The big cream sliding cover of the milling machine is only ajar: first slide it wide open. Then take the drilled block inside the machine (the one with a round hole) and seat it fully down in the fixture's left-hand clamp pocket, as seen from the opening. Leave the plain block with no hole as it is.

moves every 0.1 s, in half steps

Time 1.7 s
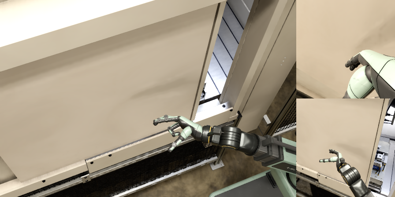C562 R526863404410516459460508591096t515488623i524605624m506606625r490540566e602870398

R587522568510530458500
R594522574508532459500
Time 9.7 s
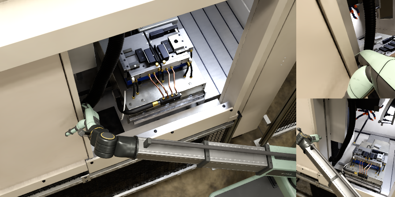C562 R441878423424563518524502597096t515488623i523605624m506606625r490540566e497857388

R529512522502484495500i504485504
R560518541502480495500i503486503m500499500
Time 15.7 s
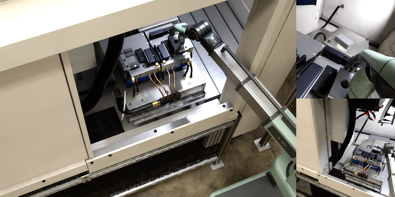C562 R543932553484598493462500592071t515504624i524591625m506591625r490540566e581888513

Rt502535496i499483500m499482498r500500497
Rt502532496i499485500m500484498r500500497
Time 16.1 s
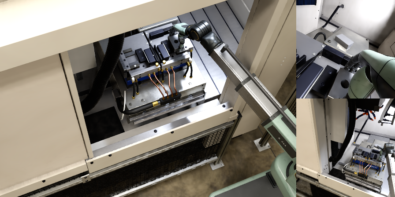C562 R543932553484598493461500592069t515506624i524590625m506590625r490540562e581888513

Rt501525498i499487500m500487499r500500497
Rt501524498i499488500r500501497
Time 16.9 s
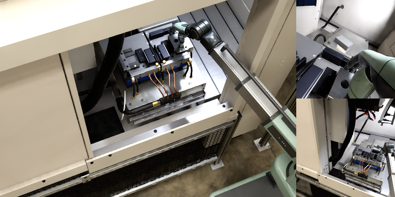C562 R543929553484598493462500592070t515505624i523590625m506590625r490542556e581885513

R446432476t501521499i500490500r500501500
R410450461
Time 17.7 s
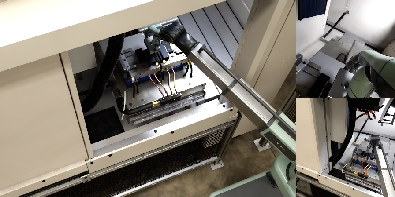C562 R512921540484599493462500592069t515505624i524590625m506590625r490543556e552877504

R375512446
R394528453t501522498m500489499
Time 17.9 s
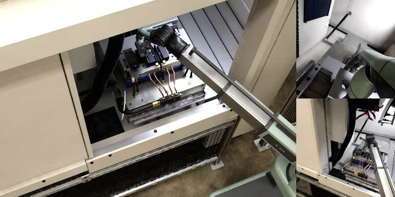C562 R502921536484599493462500592069t515505624i523590625m506590625r490543556e543877500

R425536465
R453536477
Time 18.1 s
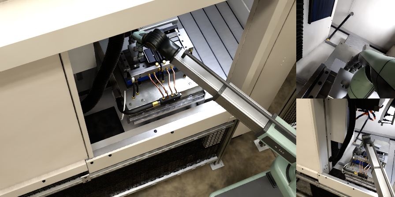C562 R495924533484599493462500592070t515505624i523590625m506590625r490543556e537880498

R477526488t501521499i500490500
Rt501520499m500490499
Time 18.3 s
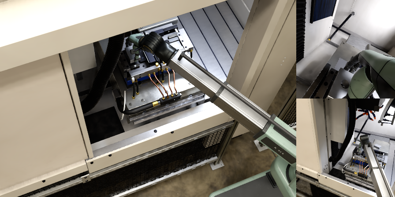C562 R492927532484599493462500592070t515505624i524590625m506590625r490543556e534882497

hold
Rt501519499i499491500
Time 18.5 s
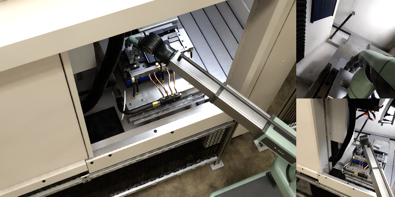C562 R492928532484598493462500592070t515505624i524590625m506590625r490543556e534883497

Rt501520499
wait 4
R502496499
hold
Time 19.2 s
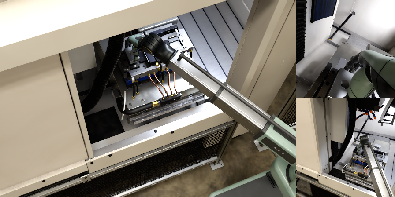C562 R492928532484598493462500592070t515505624i523590625m506590625r490543556e534883497

hold
R501502497
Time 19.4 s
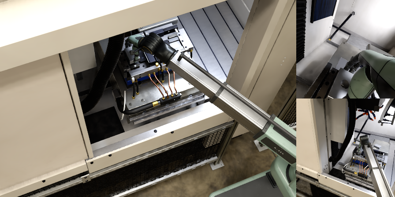C562 R492928532484598493462500592070t515505624i523590625m506590625r490543556e534883497

R501510497
R501518497
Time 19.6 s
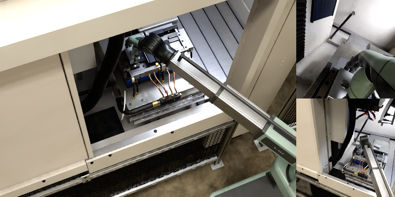C562 R492929532484598493462500592070t515505624i523590625m506590625r490543556e534883497

R501522497
R499522498
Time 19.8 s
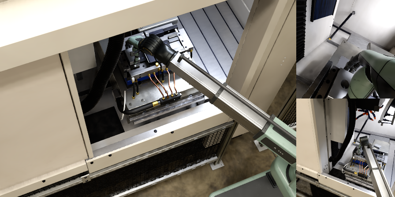C562 R492931532484598493462500592070t515505624i523590625m506590625r490543556e534885497

R499520498
hold
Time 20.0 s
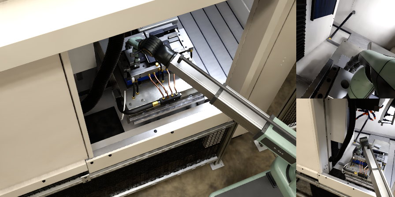C562 R492932532484598493462500592070t515505624i523590625m506590625r490543556e534887497

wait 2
R501502497t501510500i500495500m500495500
Rt500499500i500499500m500499500
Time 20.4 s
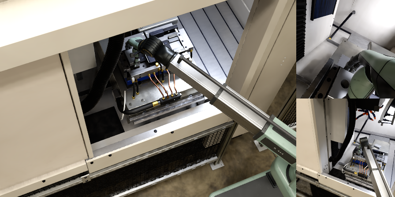C562 R492932532484598493461500592071t516505624i524590625m506590625r490543556e534887497

Ri500501500m500501500
R499502498
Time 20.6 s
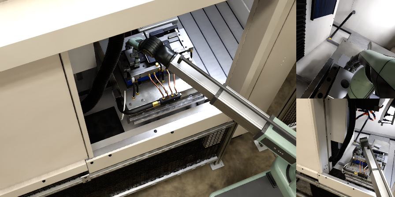C562 R492933532484598493461500592073t516503624i524591625m506591625r490543556e534888497

Rt499500500i500501500m500501500
Rt500499500i500501500m500501500
Rt500495500i500505500m500505500
Rt500492500i500506500m500508500r500498505
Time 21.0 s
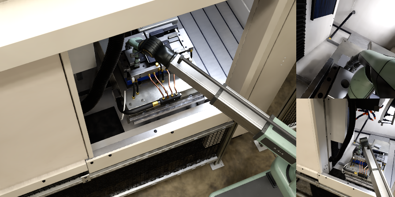C562 R492933532484598493462500592077t515501624i524593625m506592625r490543556e534888497

Rt500495500i500503500m500508500r500499505
Rt500499500m500506500r500499505
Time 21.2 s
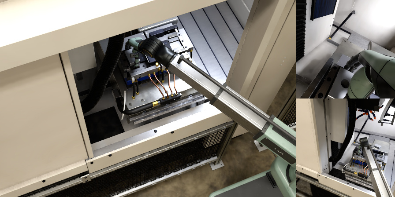C562 R492933532484598493462500592087t515496624i524597625m506598625r490541560e534888497

R500494500r500499505
R502482499r500499505
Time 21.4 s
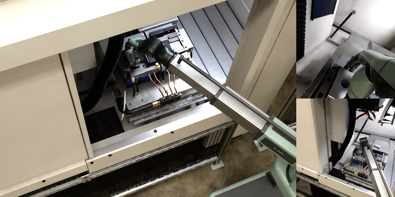C562 R492933532484598493462500592087t515497624i524597625m506601625r490541562e534888497

R505462498m500499500
R511436495499500503500m500496500
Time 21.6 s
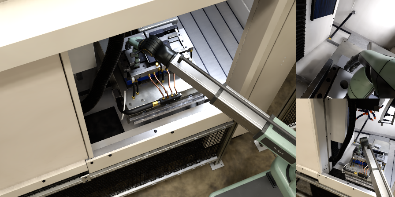C562 R492931532484598493462500592087t515497624i524596625m506601625r490540565e535886497

R527422481497502508500t500499500i500501500m500497500
R547420457496506515500
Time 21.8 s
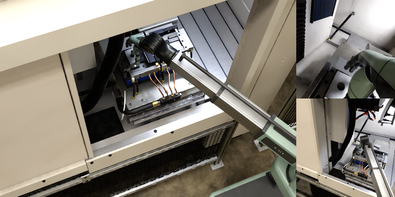C562 R493926532483598493462500592086t515497624i524597625m506598625r490540566e536882497

R568424432494510525500t500498500i500502500m500501500
R582434413492512530500i500502500
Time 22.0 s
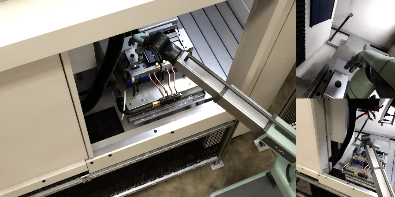C562 R498920528478597492464499593087t515496624i524598625m506598625r490540566e542877493

R588438404491512535500t500498500i500502500m500502500
R591444400490512535500t500498500i500502500m500502500
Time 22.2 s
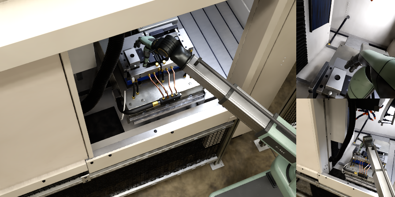C562 R504915521469595491467498594090t515494624i524600625m506599625r490540566e552875486

R590446398490512535500t500498500i500502500m500503500
R590448398490514535500t500498500
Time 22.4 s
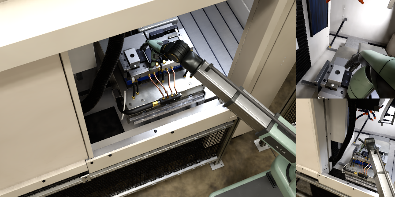C562 R511911513460591490470498595093t515493624i524601625m506601625r490540566e562874479

R590446398490514537500t500498500i500502500m500502500
R592446397490514537500t500498500m500502500
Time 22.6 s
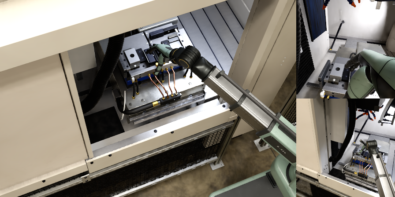C562 R517907505451587489474498597096t515491624i524602625m506602625r490540566e571873471

R592446397490512537500i500502500m500502500
R589448396490512535500t500498499m500502500
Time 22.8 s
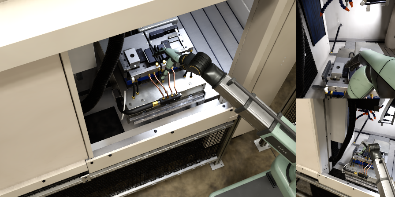C562 R524902498442581489478498597096t515491624i524604625m506603625r490540566e581873464

R587450400490512535500i500501499m500502500
R581454407491512533500t500498499m500502500
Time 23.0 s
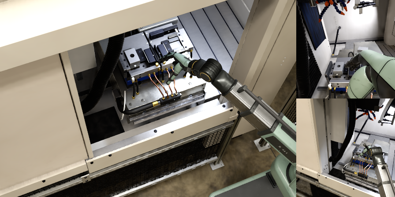C562 R530898490435575489481498598096t515489623i524603625m506604625r490540566e590873456

R568460421491510528500i500502499
R552470440494508520500t500499500i500504499m500501500
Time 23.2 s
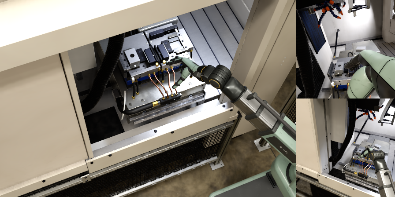C562 R536894484428569489484499599096t515488623i524601626m506605625r490540566e598873449

R533480461495504513500m500501500
hold
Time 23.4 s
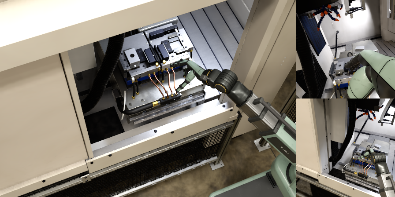C562 R539892480425565490486500599096t515488623i524603625m506606625r490540566e602873446

hold
hold
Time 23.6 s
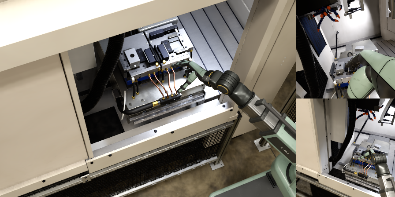C562 R540892479424564489486500599096t515488623i524604625m506606625r490540566e603873445

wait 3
R497500497
hold
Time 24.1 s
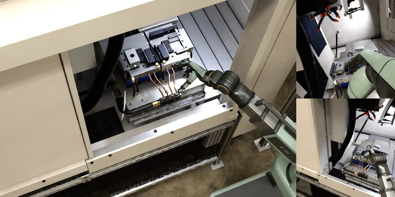C562 R540892479424564489486500599096t515488623i524604625m506606625r490540566e603873445

hold
R497500499
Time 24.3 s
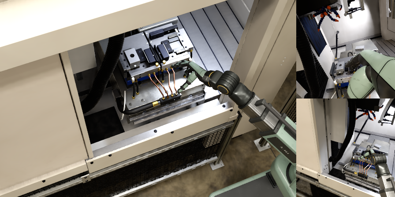C562 R540892479424564489486500599096t515488623i524604625m506606625r490540566e603873445

hold
hold
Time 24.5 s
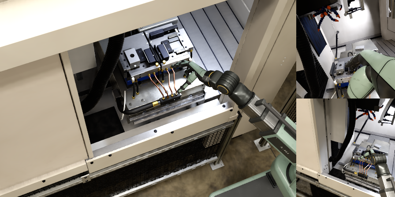C562 R540892479424564489486500599096t515488623i524604625m506606625r490540566e603873445

hold
hold
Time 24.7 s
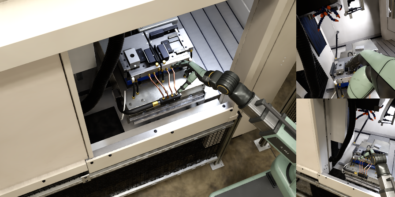C562 R540892479424564489486500599096t515488623i524604625m506606625r490540566e603873445

hold
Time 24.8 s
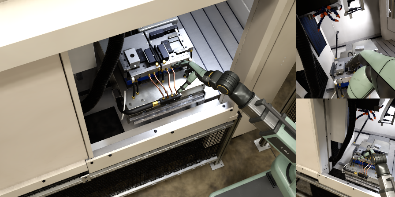C562 R540892479424564489486500599096t515488623i524604625m506606625r490540566e603873445

hold
hold
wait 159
done
